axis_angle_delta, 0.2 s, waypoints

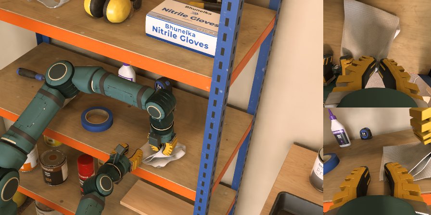R 314 516 969, -3 99 -14, 100 2 -2, 30. L 416 537 1021, 0 14 -99, 100 -1 0, 7. Camera 859 -380 2006, -35 70 -63, 88 47 4

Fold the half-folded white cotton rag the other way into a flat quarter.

right position: 0.0 0.0 -0.3; rotation: -0.70 0.69 -0.20 0.5; gripper: 2.7
left position: -0.5 0.4 0.6; rotation: -0.87 0.45 0.21 0.1; gripper: 0.7
